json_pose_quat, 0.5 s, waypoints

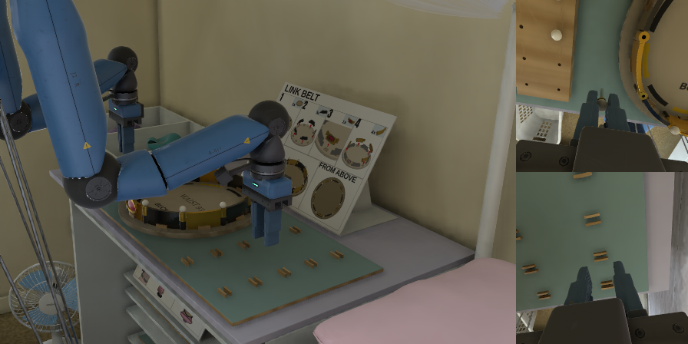R 437 -286 112, 0 0 -100, 0 -100 0, 30. L 412 301 124, 0 1 -100, 0 -100 -1, 13. Base. Camera -214 -1191 648, 54 77 -34, 82 -57 2
{"right": {"position": [0.437, -0.286, 0.112], "rotation": [0.000, -1.000, 0.001, 0.001], "gripper": 0.030}, "left": {"position": [0.412, 0.301, 0.124], "rotation": [0.004, -1.000, 0.000, 0.001], "gripper": 0.013}, "base": [0.000, 0.000, 0.000]}

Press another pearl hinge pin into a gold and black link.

{"right": {"position": [0.437, -0.285, 0.112], "rotation": [0.000, -1.000, 0.006, 0.001]}, "left": {"position": [0.403, 0.231, 0.117], "rotation": [0.000, -1.000, 0.000, 0.000], "gripper": 0.000}, "base": [0.000, 0.000, 0.001]}
